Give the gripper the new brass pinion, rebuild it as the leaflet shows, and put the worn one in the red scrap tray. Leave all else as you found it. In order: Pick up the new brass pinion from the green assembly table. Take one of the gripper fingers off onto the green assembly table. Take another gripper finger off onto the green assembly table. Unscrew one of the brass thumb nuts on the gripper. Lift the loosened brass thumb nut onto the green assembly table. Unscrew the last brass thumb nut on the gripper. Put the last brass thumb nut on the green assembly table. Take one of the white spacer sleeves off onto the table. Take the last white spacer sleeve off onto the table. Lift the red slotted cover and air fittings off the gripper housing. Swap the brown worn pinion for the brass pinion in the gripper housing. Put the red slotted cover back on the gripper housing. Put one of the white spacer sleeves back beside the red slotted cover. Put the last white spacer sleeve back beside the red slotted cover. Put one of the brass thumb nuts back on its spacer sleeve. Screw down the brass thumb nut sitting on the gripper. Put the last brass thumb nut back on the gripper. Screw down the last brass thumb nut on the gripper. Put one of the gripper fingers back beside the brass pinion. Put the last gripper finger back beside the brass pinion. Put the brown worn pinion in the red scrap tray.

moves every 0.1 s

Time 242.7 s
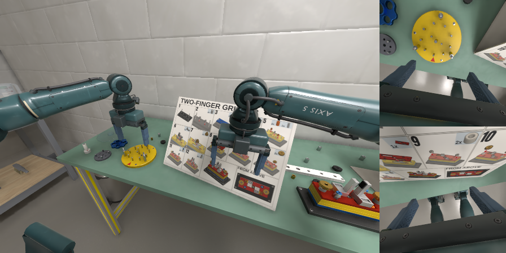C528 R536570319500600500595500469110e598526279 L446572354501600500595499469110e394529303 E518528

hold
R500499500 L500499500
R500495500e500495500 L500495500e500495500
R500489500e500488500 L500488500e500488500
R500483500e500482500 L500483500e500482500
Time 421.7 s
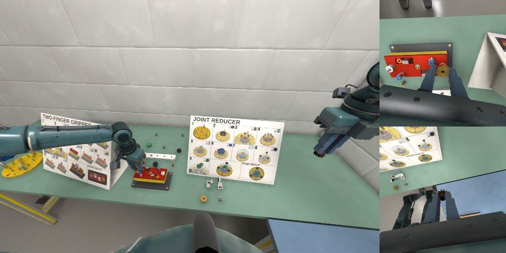C538 R598570311500600500600500491013e635534249 L442627335500600499406500535033e388544292 E505538

hold
hold
L500500500500498500500
L500500500500480500500
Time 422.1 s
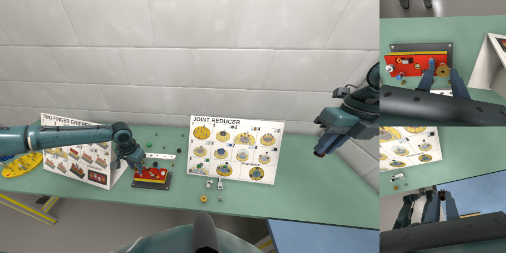C538 R598570311500600500600500491013e635534249 L442627335500600499406500534034e388544292 E505538

L500500500500457500500
L500500500500443500500e500500500
L500500500500439500500
L501499500500439500500
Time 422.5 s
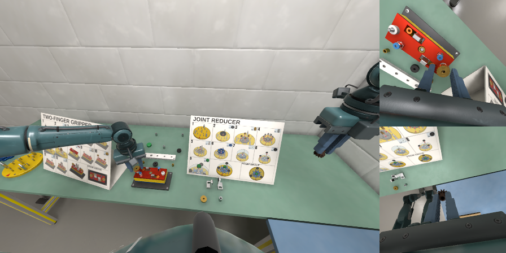C538 R598570311500600500600500491013e635534249 L442627335500600499407500463034e388545291 E505538

L500500500500439500500
L500500500500439501500e500501500
L500500500500439501500
L500500500500439500500
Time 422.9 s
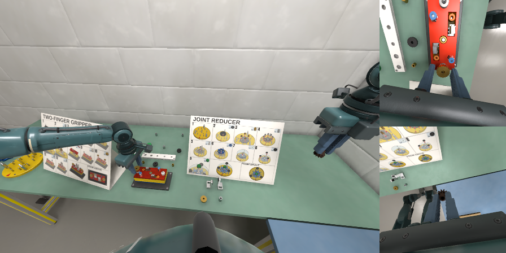C538 R598570311500600500600500491013e634534249 L442627335500600499480499402034e388546291 E505538

L500500500500439500500e500501500
L500500500500438500500
L501499500500438500500
L500500500500439500500
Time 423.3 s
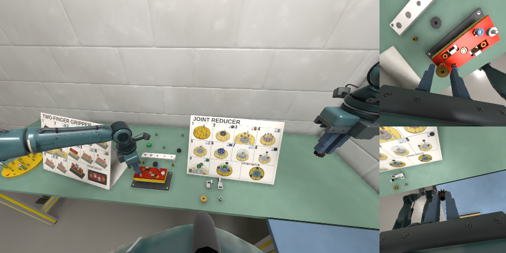C538 R598569311500600500600500491013e634533249 L442626335501600500563499423034e387547291 E505538

L500500500500438501500e501501501
L500500500500438501500
L500500500500439500500
L500500500500439500500e499500499
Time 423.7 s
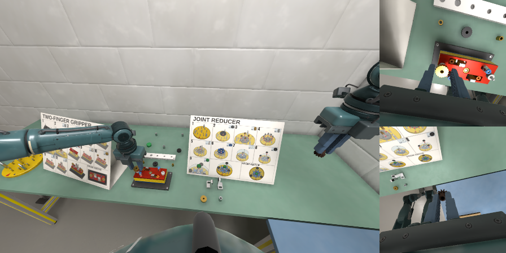C538 R598569311500600500600500491013e634533249 L442626335500600499600500501034e387548290 E505538

L500500500500439500500
L501499501500439500500
L500500500500438500500
L500500500500439500500e499500499
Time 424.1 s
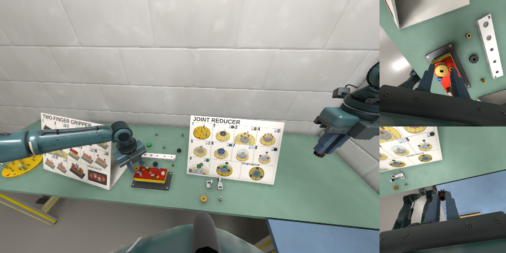C538 R598570311500600500600500491013e635534249 L442626335500600499563500578034e387549290 E505538

L500500499500439501500
L500500500500439501500
L500500500500441500466
L499500500501459500500
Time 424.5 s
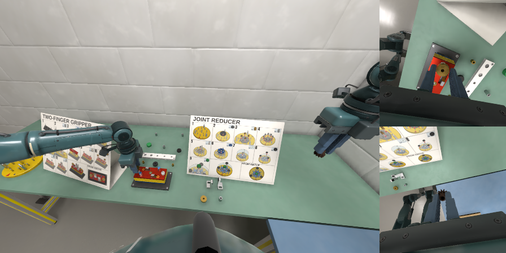C538 R598569311500600500600500491013e635534249 L442626335500600499483501599027e387550290 E505538

L500500500500482500500
hold
L500500500500502500500
L500500500500520500500e500495501
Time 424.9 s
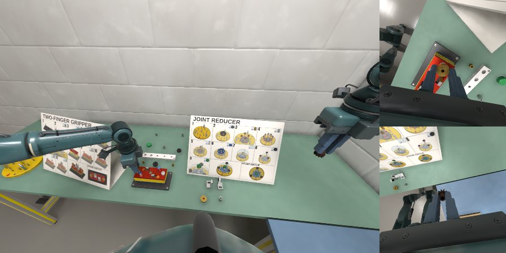C538 R598569311500600500600500491013e635534249 L442626335500600499479501598026e387550290 E505538

L500500500500544500500
L500500501500557500500
L500500501500561499500
L500500501500561499500e500495501
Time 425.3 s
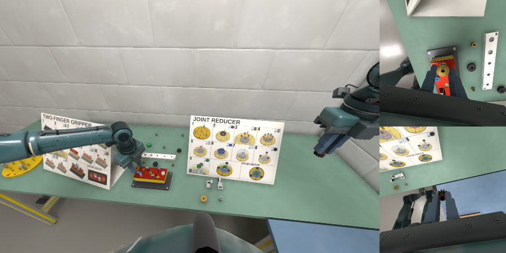C538 R598569311500600500600500491013e635534249 L442626335500600499557501582026e387549290 E505538

L500500501500561499500
L500500501500561500500
L501500501500561499500
L501500501500561499500e501498501
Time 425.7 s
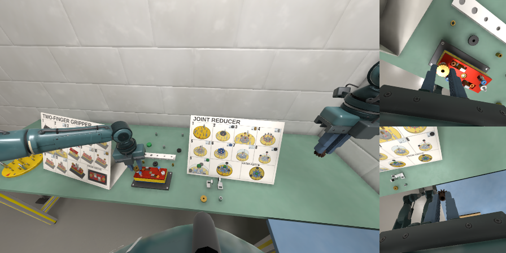C538 R598569311500600500600500491013e635533249 L441626335500600499598501520026e387548290 E505538

L501500502500561499500
L501500502500562499500
L501500502500561499500e500495501
L501500501500561499500
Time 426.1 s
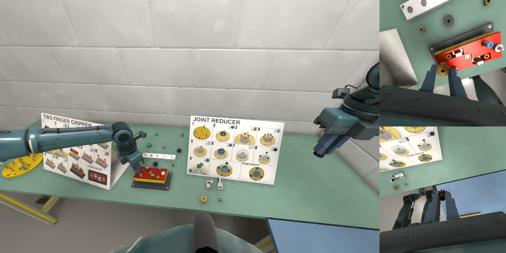C538 R598570311500600500600500491013e635534249 L441627335499600499570500428026e388547291 E505538

L501500501500562499500
L502500501499561499500
L502500501499561499500
L502500501499562499500e500495501
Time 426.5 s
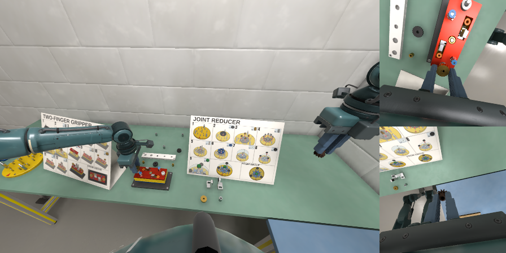C538 R598569311500600500600500491013e635534249 L441627335499600500489500401026e388547291 E505538

L502500501499562499500
L502500501499561499500
L501500500499561499500
L501500500499561499500e501498501
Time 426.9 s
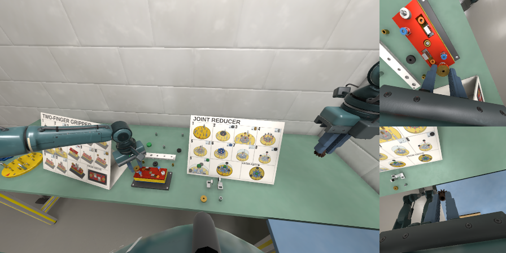C538 R598569311500600500600500491013e635533249 L441626335500600499416499445026e388545291 E505538

L501500500500562500500
L501500500500561499500
L501500500500560499500e501498501
L501500500500542500500
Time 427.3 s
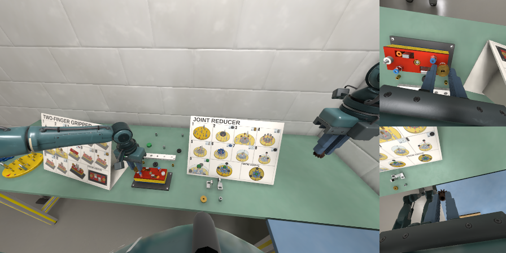C538 R598570311500600500600500491013e635534249 L442627335500600499402500519026e388545292 E505538

hold
L500500500500503500500
hold
L500500500500500500510
L500500500500500500508
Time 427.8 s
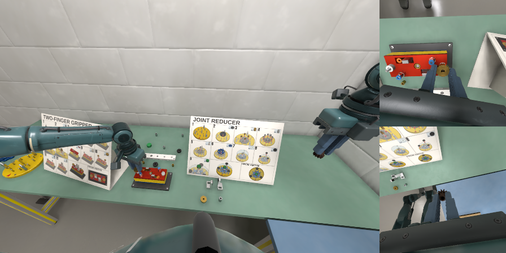C538 R598570311500600500600500491013e635534249 L442627335500600500406500534029e388545292 E505538

hold
L500500500
L500500500500499500500
L500500500500480500500
L500500500500457500500
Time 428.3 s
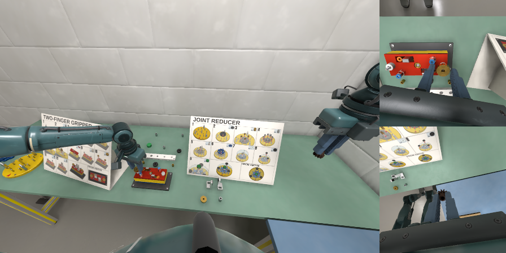C538 R598570311500600500600500491013e635534249 L442627335500600500403500525034e388546292 E505538

L500500500500443500500e500501500
L500500500500439500500
L500499500500439500500
L500500500500438500500e499501499
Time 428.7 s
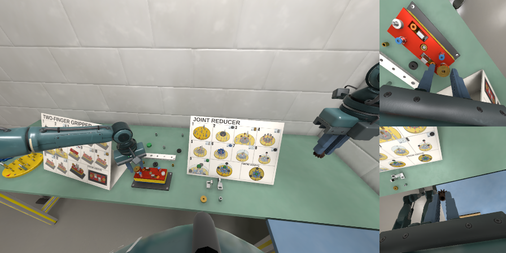C538 R598570311500600500600500491013e635534249 L442627335500600499418500443034e388546291 E505538

L500500500500439501500
L500500500500439501500
L500500500500439501500e500501500
L500500500501439500500
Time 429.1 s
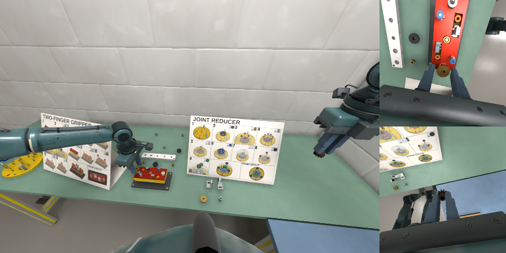C538 R598570311500600500600500491013e634534249 L442627335500600499481499402034e388546291 E505538

L500500500501439500500
L500500499500439500500e499500499
L500500500500439500500
L501499501500439500500
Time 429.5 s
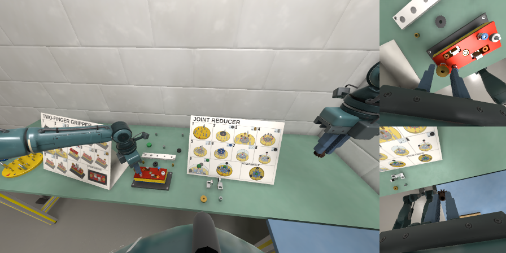C538 R598570311500600500600500491013e635534249 L442626335500600500572500430034e388547291 E505538

L500500500500438500500
L500500500500438500500e500500500
L500501499500439500500
L501500500500439500500
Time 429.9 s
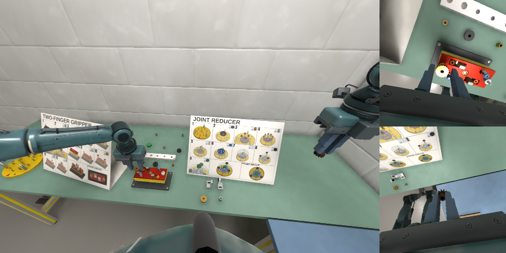C538 R598570311500600500600500491013e635534249 L442626335500600500599500512034e387548291 E505538

L500500499500439500500
L500500500500439501500e500501500
L500500500500438501500
L500500501500439500500
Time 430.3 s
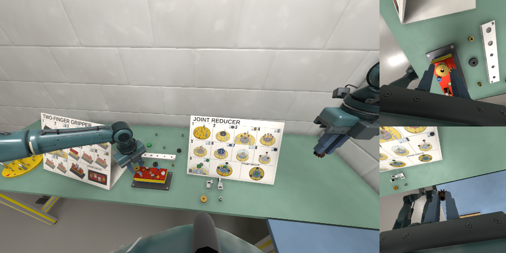C538 R598570311500600500600500491013e635534249 L442626335500600499554501584034e388549290 E505538

L500500500500439500500
L500500500500441500466e500500500
L500500500500460500500
L500500500500482500500
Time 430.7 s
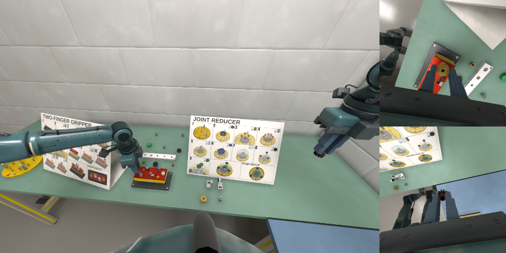C538 R598570311500600500600500491013e635534249 L442627335500600499479501598027e387550290 E505538

hold
L500499500501502500500
L500499500500520500500
L500499500500543500500
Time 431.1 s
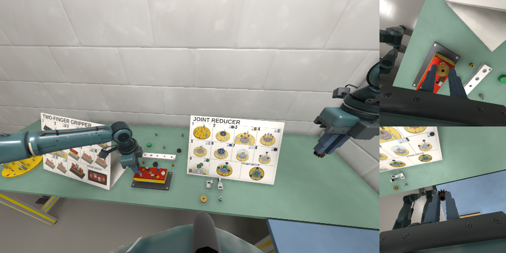C538 R598570311500600500600500491013e635534249 L442626335500600499480501598026e387550290 E505538

L500499500500557500500
L500499501500561500500e501495502
L500499501500562499500
L500499501500561499500
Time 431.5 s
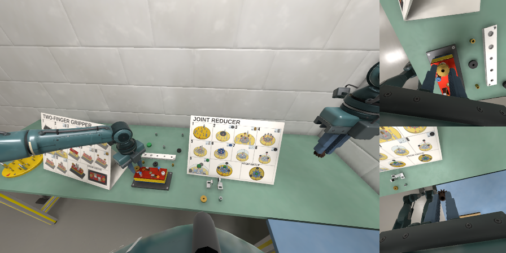C538 R598570311500600500600500491013e635534249 L442627335500600499566501576026e387549290 E505538

L500499501500561500500
L500499502500561500500e501495502
L501499502500561499500
L501499502500561499500
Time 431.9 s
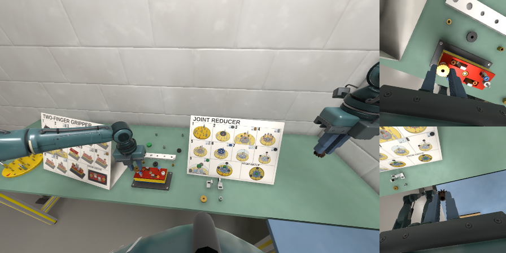C538 R598569311500600500600500491013e635534249 L442627335500600499600501509026e388548291 E505538

L501499502500561499500
L501499502500561499500e501498501
L501499502500561498500
L502499502500561498500e500495501
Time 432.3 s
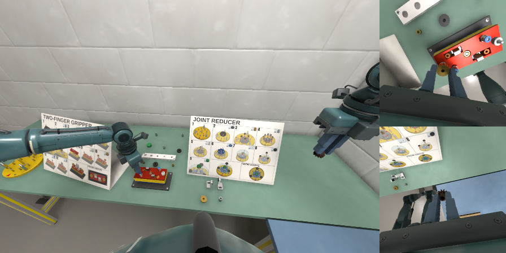C538 R598570311500600500600500491013e635534249 L441627335499600499570500428026e388548291 E505538

L502499501500561499500
L502499501500561499500
L502499501500561499500
L502499501500562499500e502497502
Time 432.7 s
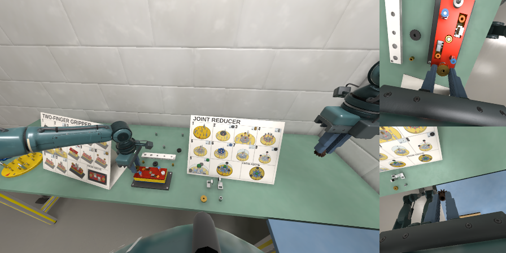C538 R598569311500600500600500491013e635533249 L441626335500600499478499402026e388546291 E505538

L502499501499561499500
L502499500499561499500
L502499500500562499500e501498501
L501499500500562499500
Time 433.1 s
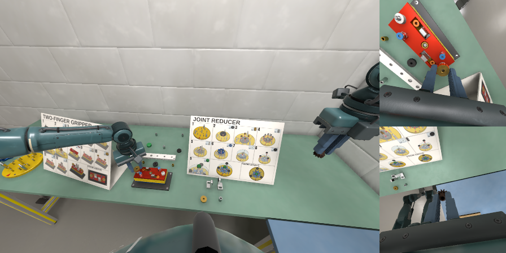C538 R598570311500600500600500491013e635534248 L441627335500600499411499455026e388546291 E505538

L501499500500561499500
L501499500500559499500e500496501
L501499500500542499500
hold
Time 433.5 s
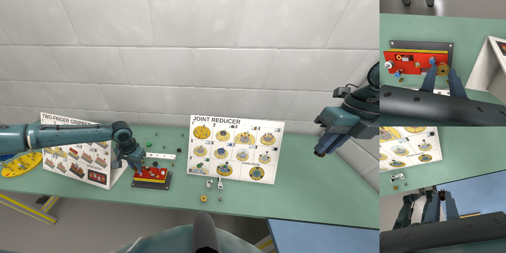C538 R598569311500600500600500491013e634533249 L442626335500600500405500531026e388543292 E505538

L500499500500504500500
hold
L500499500499500500510
L500499500499499500508
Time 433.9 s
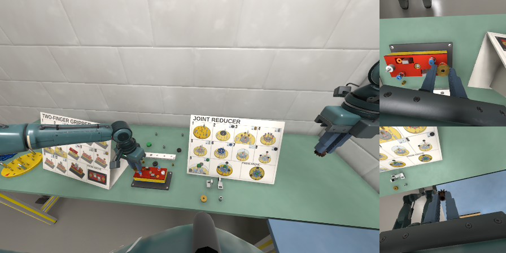C538 R598569311500600500600500491013e634533249 L442626335500600499406500535028e388543292 E505538

hold
L500500499500500500500
L500501500500499500500
L500501500500481500500
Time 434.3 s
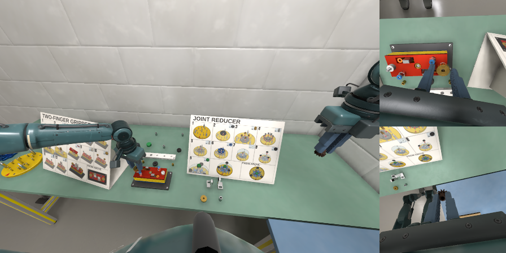C538 R598569311500600500600500491013e634533249 L442626335500600499406500534034e388543292 E505538

L500500500500457500500
L500500499501443500500
L500500499501439500500e500502499
L500500500500439500500
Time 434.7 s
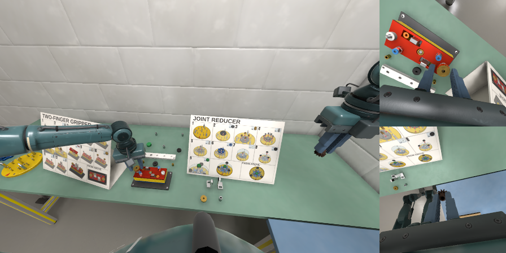C538 R598569311500600500600500491013e635533249 L442626335500600500407500463034e388545291 E505538

L500500501500438500500
L500501500500439501500e500502500
L500500500500439501500
L500500500500439500500e500501500
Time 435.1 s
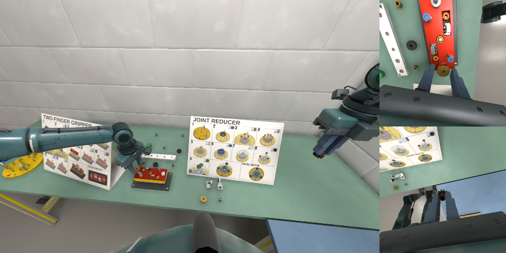C538 R598570311500600500600500491013e635534248 L442627335500600499469499405034e388547291 E505538

L500500499500438500500
L500499500500438500500
L500500500500439500500e500501500
L500500500500438501500
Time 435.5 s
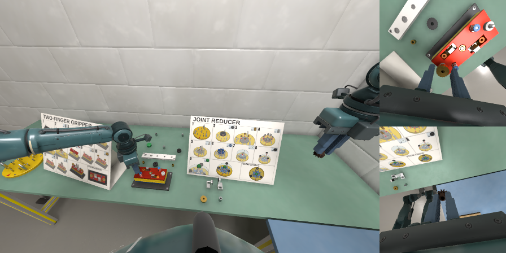C538 R598570311500600500600500491013e635534249 L442627335500600499555499416034e388547291 E505538

L500500500500439501500
L500500500500439500500e499500499
L500500500500438500500
L500500500500438500500
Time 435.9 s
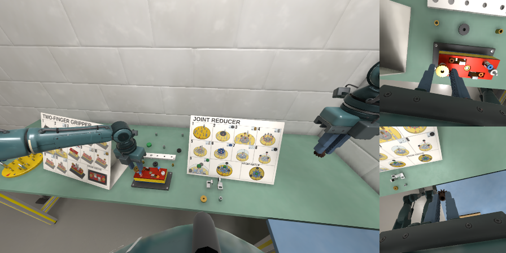C538 R598569311500600500600500491013e635534249 L442626335500600499599500490034e388547291 E505538

L500500500500439501500
L500500499500439501500e500500500
L501500500501439500500
L500500500501438500500
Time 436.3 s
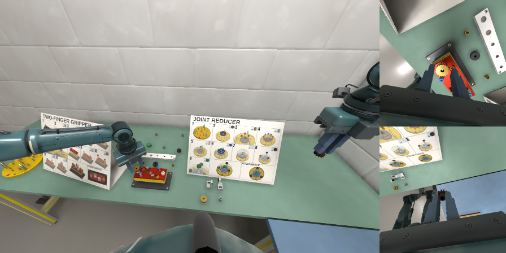C538 R598569311500600500600500491013e635533249 L442626335500600499578501562034e387548290 E505538

L500500500500439500500
L500500500500439500500e500500500
L500500500500441501466
L500499500500459500500
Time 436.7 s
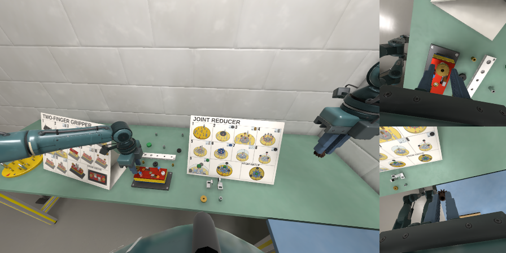C538 R598570311500600500600500491013e635534249 L442626335500600499501501600034e387549290 E505538

L500500500500482500500
hold
L500500500500502500500
L500500500500520500500
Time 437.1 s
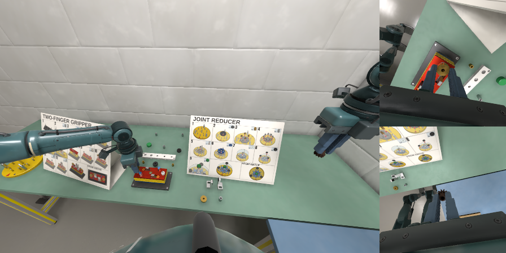C538 R598569311500600500600500491013e634534249 L442626335500600499476501597026e387550290 E505538

L500500500500544500500
L500500500500558500500
L500500501500561500500e501495502
L500500501500561499500
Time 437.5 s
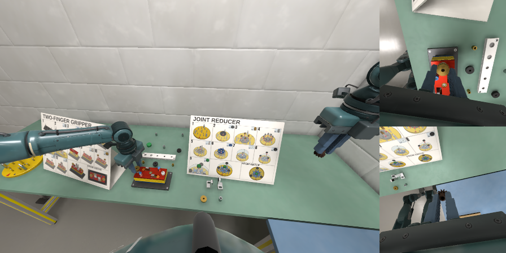C538 R598569311500600500600500491013e635534249 L442626335500600499547501588026e387549290 E505538

L500500501500561499500
L500500502500562499500
L500500502500561500500e501495502
L500500502500561500500
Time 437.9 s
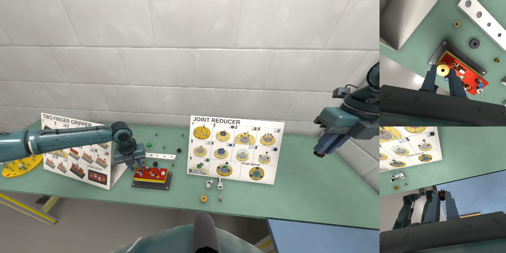C538 R598569311500600500600500491013e635534249 L442626335500600499598500520026e387548291 E505538

L501500502500561499500
L501500502500562499500
L501500502500562499500e501498501
L502500502500561499500
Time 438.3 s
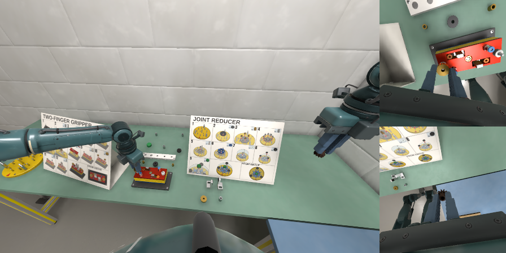C538 R598570311500600500600500491013e635534249 L441627335499600499577500436026e388548291 E505538

L502500502500561498500
L502500502500562498500e500496501
L502500501500561498500
L502500501500561499500
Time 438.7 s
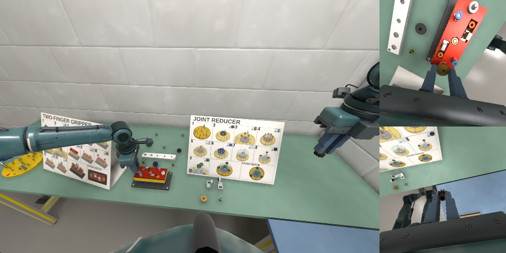C538 R598569311500600500600500491013e635533249 L441626335499600500500500400026e388546291 E505538

L502500501499562499500
L502500500499561499500e502498502
L502500500499561499500
L502500500499561499500
